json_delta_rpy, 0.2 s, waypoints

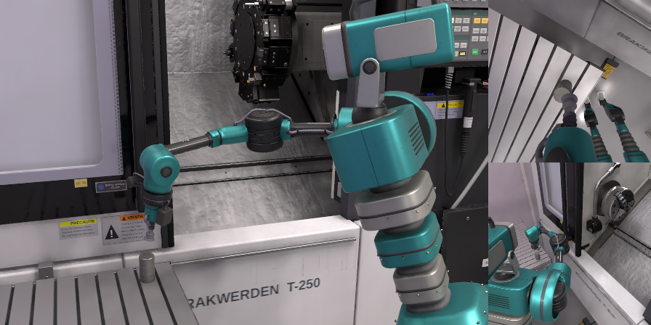R 520 114 157, 21 1 -98, -6 -100 -2, 40. Camera -161 1020 641, 42 -87 -26, -90 -44 1

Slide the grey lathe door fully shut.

{"arm": {"position": {"x": 12.2, "y": -16.2, "z": 18.2}, "rotation": {"roll": -4.4, "pitch": -6.9, "yaw": 1.2}}}
